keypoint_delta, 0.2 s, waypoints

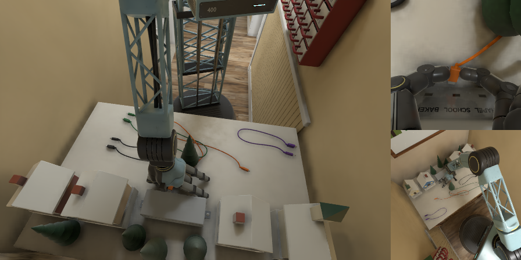R -69 672 194, 4 100 -7, 99 -5 -10, 14, tips 0 -21 157, 30 124 158, 0 16 160, -30 124 157. Base. Camera 676, 2 84 54, 100 -2 0

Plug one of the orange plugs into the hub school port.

R501501500514500498487502501t500511495i500492506m500483490r500492506 B500500500
